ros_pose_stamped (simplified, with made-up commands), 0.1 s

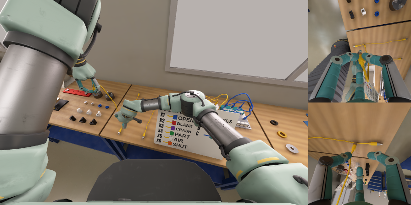R 502 209 106, 30 40 -87, -71 70 7, 45, tips 0 -30 146, 26 16 146, -26 15 147. L 537 325 330, 0 0 -100, 99 14 0, 7, tips 0 14 144, 9 -4 143, -9 -5 143. Base. Head 0 46. Camera 109 2 683, 69 0 -72, 0 -100 0
right_pose: {position: {x: 0.5019, y: 0.2092, z: 0.1064}, orientation: {x: -0.367, y: 0.893, z: 0.131, w: 0.224}}
right_gripper: {position: 0.0451}
right_thumb: {thumb_x: 0.0000, thumb_y: -0.0305, thumb_z: 0.1465}
right_index: {index_x: 0.0263, index_y: 0.0156, index_z: 0.1463}
right_middle: {middle_x: -0.0264, middle_y: 0.0155, middle_z: 0.1467}
left_pose: {position: {x: 0.5373, y: 0.3249, z: 0.3298}, orientation: {x: 0.655, y: 0.756, z: 0.001, w: 0.001}}
left_gripper: {position: 0.0069}
left_thumb: {thumb_x: 0.0000, thumb_y: 0.0143, thumb_z: 0.1443}
left_index: {index_x: 0.0088, index_y: -0.0044, index_z: 0.1435}
left_middle: {middle_x: -0.0090, middle_y: -0.0048, middle_z: 0.1434}
base: {forward: 0.0000, left: 0.0000, turn_left: 0.000}
head: {pan: 0.001, tilt: 0.800}

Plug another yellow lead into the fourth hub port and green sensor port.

right_pose: {position: {x: 0.5019, y: 0.2092, z: 0.1065}, orientation: {x: -0.367, y: 0.893, z: 0.131, w: 0.224}}
right_gripper: {position: 0.0447}
right_thumb: {thumb_x: 0.0000, thumb_y: -0.0303, thumb_z: 0.1464}
right_index: {index_x: 0.0261, index_y: 0.0156, index_z: 0.1462}
right_middle: {middle_x: -0.0261, middle_y: 0.0154, middle_z: 0.1467}
left_pose: {position: {x: 0.5378, y: 0.3252, z: 0.3482}, orientation: {x: 0.655, y: 0.756, z: 0.001, w: 0.001}}
left_gripper: {position: 0.0227}
left_thumb: {thumb_x: 0.0000, thumb_y: -0.0137, thumb_z: 0.1253}
left_index: {index_x: -0.0152, index_y: 0.0136, index_z: 0.1224}
left_middle: {middle_x: 0.0161, middle_y: 0.0180, middle_z: 0.1183}
base: {forward: 0.0000, left: 0.0001, turn_left: 0.000}
